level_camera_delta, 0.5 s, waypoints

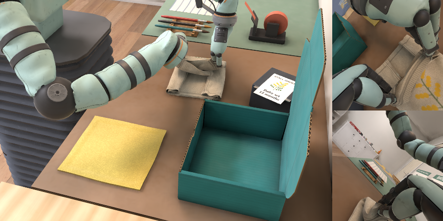R 39 561 947, 13 89 45, 23 -46 85, 0, tips 11 30 105, 19 41 105, 2 39 106. L 149 565 930, 13 89 44, 19 -46 87, 1, tips 11 -34 105, 14 -47 106, 4 -49 104. Base. Camera 642, 0 63 78, 100 0 0

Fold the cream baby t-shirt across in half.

R494534474508499498500t504521492i497487494m502494496 L494529476507500497499t504481492i502515494m500503498
